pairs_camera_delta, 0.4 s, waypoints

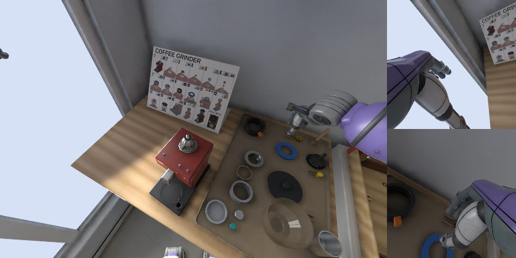R 379 -4 590, -2 62 78, 52 -66 54, 38, tips 15 20 124, 24 74 125, 6 74 125, -10 40 66. L -441 -122 311, 0 55 83, -3 83 -55, 96, tips 15 12 123, 21 -106 124, 4 -106 125, -13 -107 122. Base. Head 1 51. Camera 580, 0 -63 -78

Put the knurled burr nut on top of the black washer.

R: position x=+97 y=+12 z=+58 rotation rx=-0.4 ry=+10.2 rz=+11.1 grip=+1 thumb thumb_x=+0 thumb_y=+0 thumb_z=+0 index index_x=-1 index_y=-1 index_z=+0 middle middle_x=+0 middle_y=+1 middle_z=+0 ring ring_x=+0 ring_y=+0 ring_z=+0 | L: position x=+0 y=+0 z=+0 | base forward=+0 left=+0 turn_left=+0.0
